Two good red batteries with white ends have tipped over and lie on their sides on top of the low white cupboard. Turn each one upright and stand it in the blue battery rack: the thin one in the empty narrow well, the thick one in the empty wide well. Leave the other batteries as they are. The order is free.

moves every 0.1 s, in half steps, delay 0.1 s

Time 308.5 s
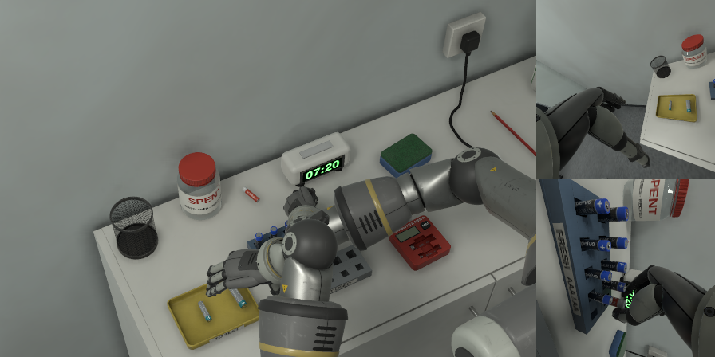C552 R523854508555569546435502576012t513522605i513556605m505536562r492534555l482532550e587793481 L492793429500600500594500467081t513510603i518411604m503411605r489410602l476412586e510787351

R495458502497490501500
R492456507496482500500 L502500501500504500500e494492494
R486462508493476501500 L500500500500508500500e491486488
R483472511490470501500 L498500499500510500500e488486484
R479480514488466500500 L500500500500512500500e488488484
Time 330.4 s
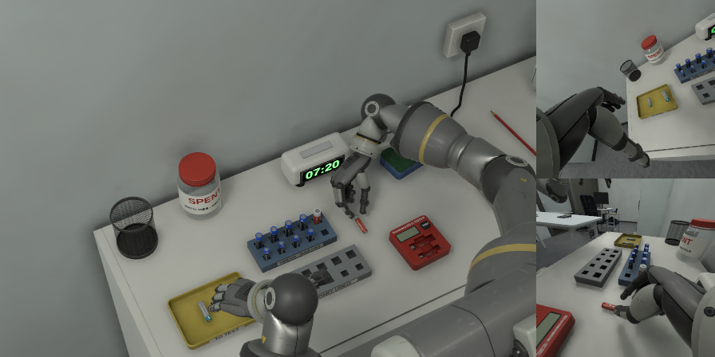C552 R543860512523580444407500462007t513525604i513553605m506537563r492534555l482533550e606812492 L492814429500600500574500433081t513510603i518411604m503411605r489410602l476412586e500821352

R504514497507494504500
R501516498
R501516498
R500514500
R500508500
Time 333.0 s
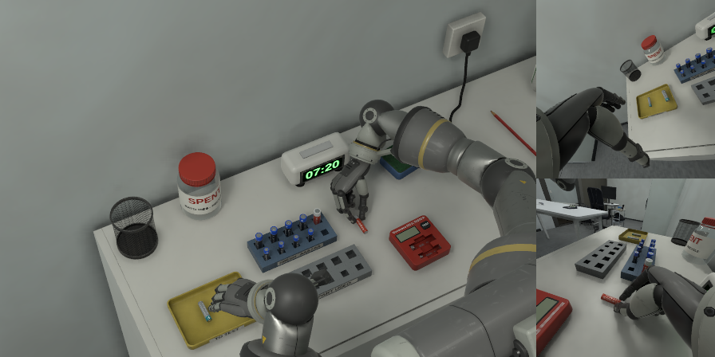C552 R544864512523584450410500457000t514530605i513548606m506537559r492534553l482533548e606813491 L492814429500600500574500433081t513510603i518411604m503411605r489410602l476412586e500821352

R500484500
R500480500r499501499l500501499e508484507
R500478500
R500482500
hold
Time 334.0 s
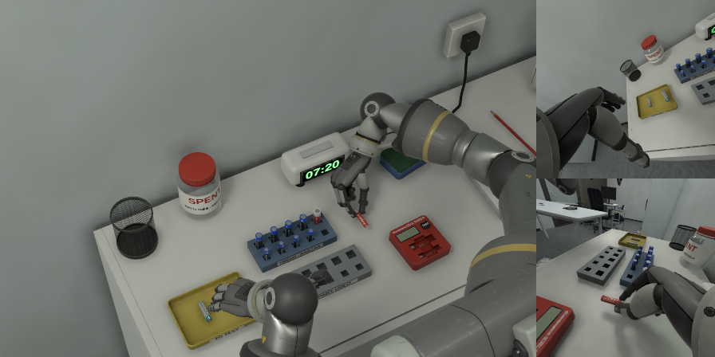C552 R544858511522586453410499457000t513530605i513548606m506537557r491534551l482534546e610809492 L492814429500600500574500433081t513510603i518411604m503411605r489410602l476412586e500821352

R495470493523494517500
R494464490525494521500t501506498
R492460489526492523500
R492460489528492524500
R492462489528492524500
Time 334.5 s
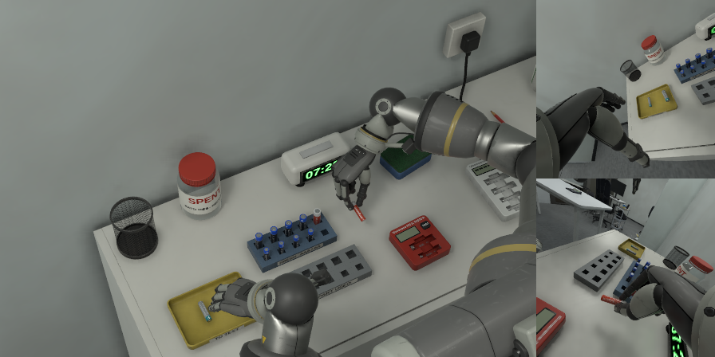C552 R541849510508596474413494451000t514530605i513548606m506537557r491534551l482534546e620803492 L492814429500600500574500433081t513510603i518411604m503411605r489410602l476412586e500821352

R493468487528492524500
R492474489528492524500
R492486489529494523500
R491494488529494523500
R490498485526492523500
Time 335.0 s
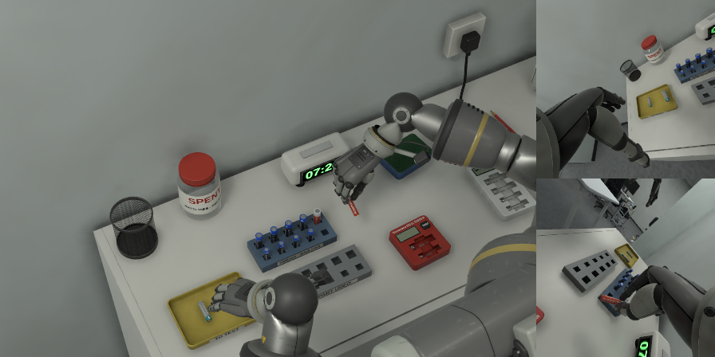C552 R539842508486599501419489443000t514530605i513548606m506537557r491534551l482534546e629807487 L492814429500600500574500433081t513510603i518411604m503411605r489410602l476412586e500821352

R487502486528492524500
R489504487529492523500
R490502485529492523500
R488504484528492524500
R488504484528492524500
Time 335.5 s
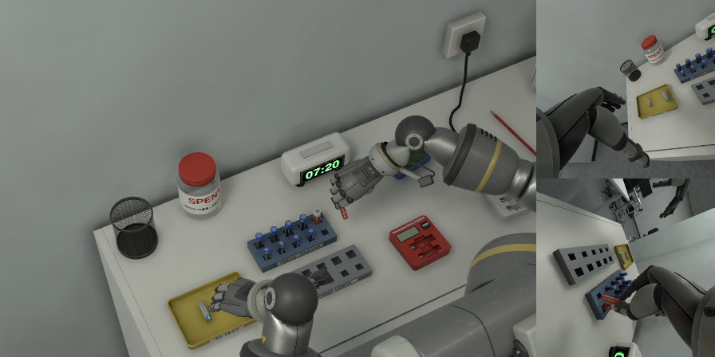C552 R535842504464590525426489433000t514530605i513548606m506537557r491534551l482534546e634816479 L492814429500600500574500433081t513510603i518411604m503411605r489410602l476412586e500821352

R490504485528492524500
R490502485528492524500e516526466
R489502487529494523500
R489506487529494523500
R491512488523494520500
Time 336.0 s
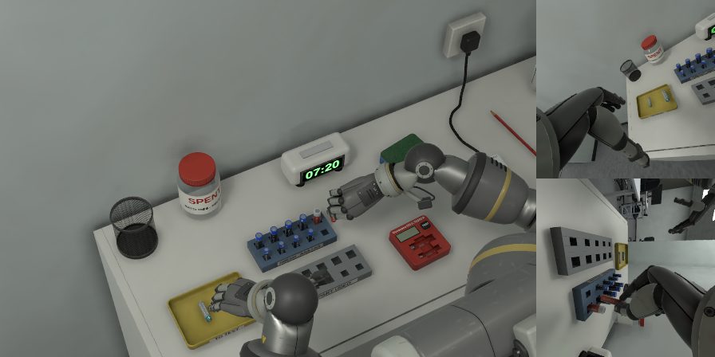C552 R531842501443570544433492426000t514530605i513548606m506537557r491534551l482534546e638824469 L492814429500600500574500433081t513510603i518411604m503411605r489410602l476412586e500821352

R493520492519494515500
R493530496512496511500
R496536500
R500530500502500501500
R500518500
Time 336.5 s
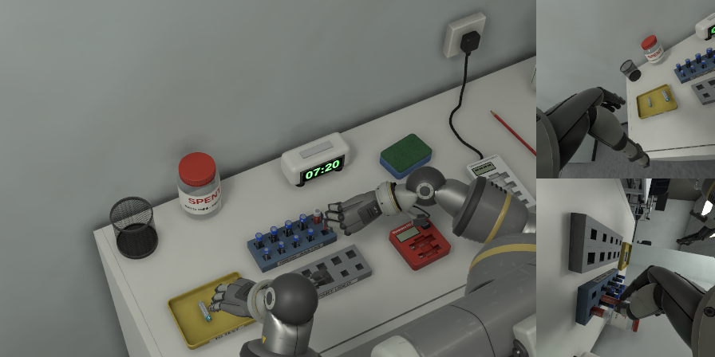C552 R529849500435557550437495423000t514530605i513548606m506537557r491534551l482534546e639831461 L492814429500600500574500433081t513510603i518411604m503411605r489410602l476412586e500821352

R500510500
hold
R501500498
hold
hold
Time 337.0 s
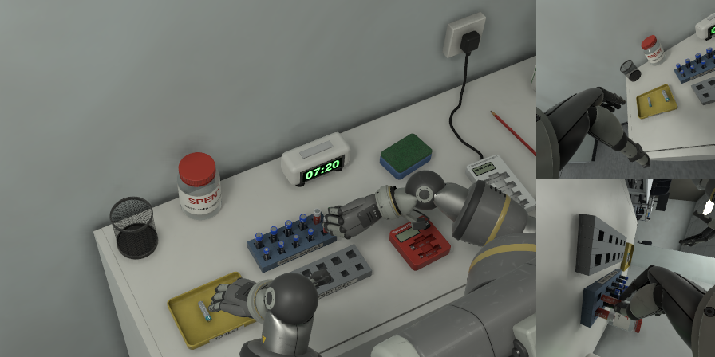C552 R529851500435557550437495423000t514530605i513548606m506537557r491534551l482534546e639832460 L492814429500600500574500433081t513510603i518411604m503411605r489410602l476412586e500821352

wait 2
R497504501
R496506500t501505499
Ri501496499
hold
R500500500t500504499
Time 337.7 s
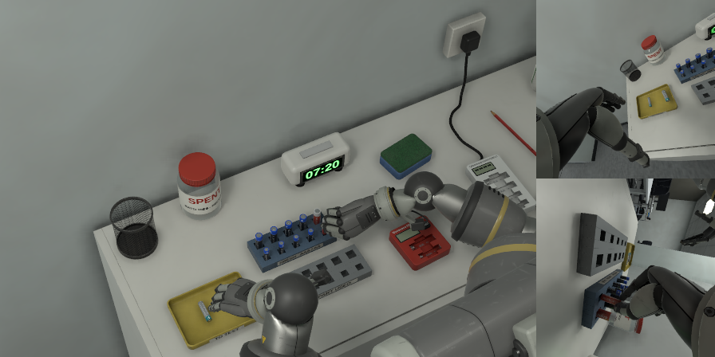C552 R528852500435557550437495423000t514530605i514549606m506537557r491534551l482534546e638832460 L492814429500600500574500433081t513510603i518411604m503411605r489410602l476412586e500821352

hold
Rm500500501
hold
Rr500500501l500500501
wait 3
R501498503
hold
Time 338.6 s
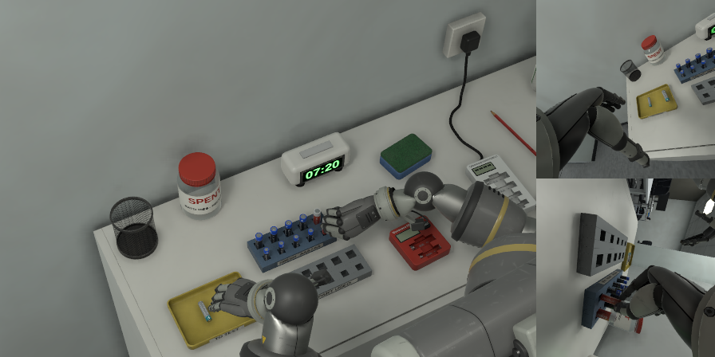C552 R528852500435557550437495423000t514530605i514549606m506537558r491534552l482534547e638832460 L492814429500600500574500433081t513510603i518411604m503411605r489410602l476412586e500821352

hold
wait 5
R500506500
R499510502
R499508502
R500504500
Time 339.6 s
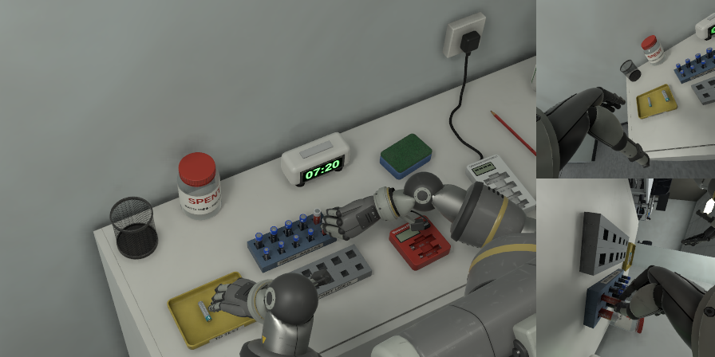C552 R528853500435557550437495423000t514530605i514549606m506537558r491534552l482534547e638832460 L492814429500600500574500433081t513510603i518411604m503411605r489410602l476412586e500821352

hold
hold
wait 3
R500506500502500501500
R503514499504500502500
R503514499504500502500
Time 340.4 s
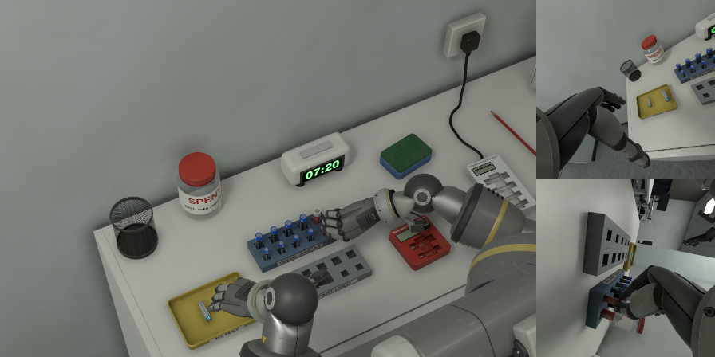C552 R529854500435556550437496423000t514530605i514549606m506537558r491534552l482534547e638833460 L492814429500600500574500433081t513510603i518411604m503411605r489410602l476412586e500821352

R501510498
hold
R500502500
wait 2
Rt500503499i500497499
Rt500501500i500499500
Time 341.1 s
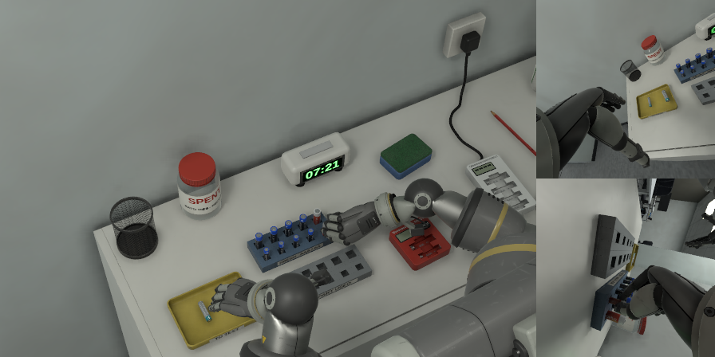C552 R529856500434555551437496423000t514530605i514549606m506537558r491534552l482534547e638834458 L492814429500600500574500433081t513510603i518411604m503411605r489410602l476412586e500821352

Rt500499500i500501500
hold
Rt500499500i500501500
Rt500499500i500501500
Rt500497500i500503500
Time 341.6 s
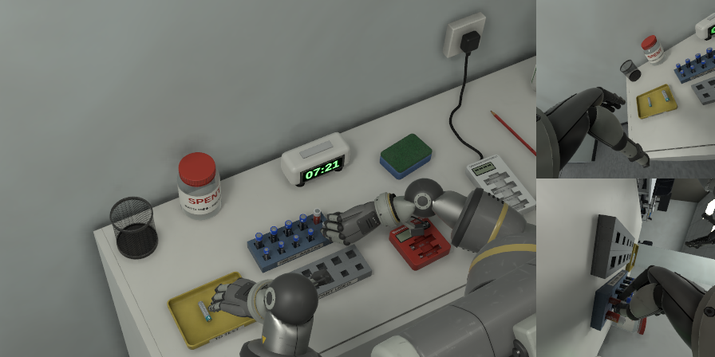C552 R529856500434555551437496423002t514528605i514550606m506537558r491534552l482534547e638834458 L492814429500600500574500433081t513510603i518411604m503411605r489410602l476412586e500821352

Rt500494500i500506500m500500501r500500501l500500501
Rt499495499i499505499m500500503r500500502
Rl500500501
Rr500500502l500500501
Rt499500500m499500501
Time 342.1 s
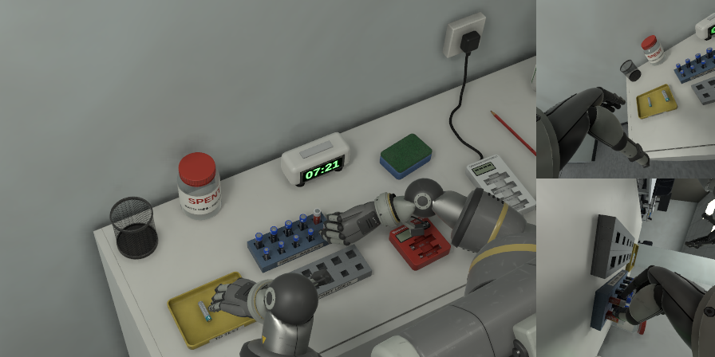C552 R529856500434555551437496423010t513523604i513555605m506537561r491534554l481534548e638834458 L492814429500600500574500433081t513510603i518411604m503411605r489410602l476412586e500821352

Rl501500501
hold
R500498500m500500501
R500494500l500499501
R501488498
R502474501
R507460504
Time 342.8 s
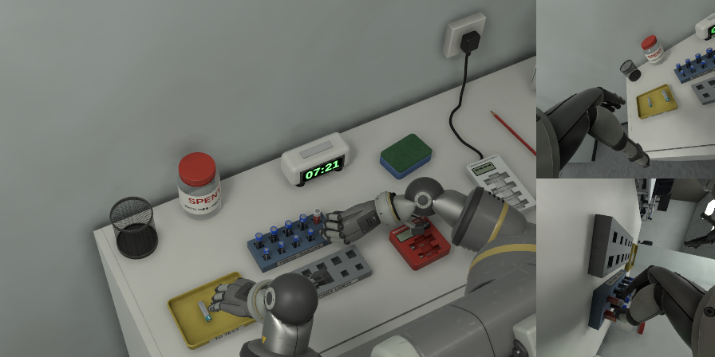C552 R529854500434555551437496423011t513523604i513556605m505537562r491534555l482533550e639833459 L492814429500600500574500433081t513510603i518411604m503411605r489410602l476412586e500821352

R519450508
R533444511
R546438516
R555440521
R552446522
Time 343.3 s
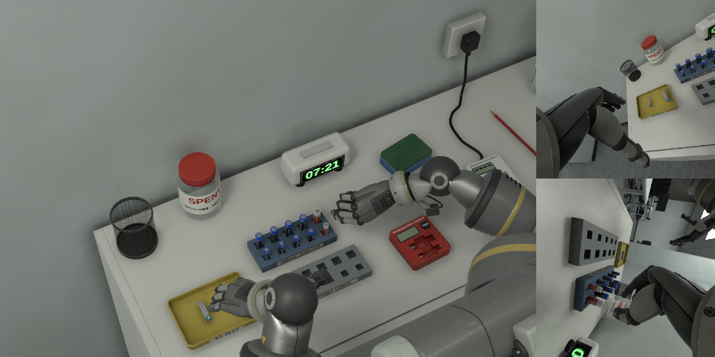C552 R536840503434555551437496423011t513523604i513556605m505537563r491534555l482533550e644828460 L492814429500600500574500433081t513510603i518411604m503411605r489410602l476412586e500821352

R544456520
R529472514
R519484508
R510492503
hold
